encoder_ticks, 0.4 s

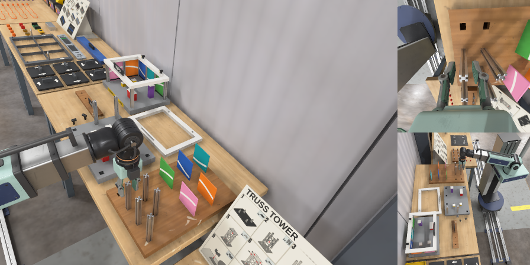R joints 107 99 54 50 0 -99 -96, -117 -532 104, 0 0 -100, -19 -98 0, 37. Torso joints 604. Base. Camera -575 -186 805, 44 -66 -61, -75 -64 15
3271,3169,54,50,2048,926,950,37,604,0,0,2048

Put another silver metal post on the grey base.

3271,3170,55,50,2048,926,950,7,604,0,0,2048
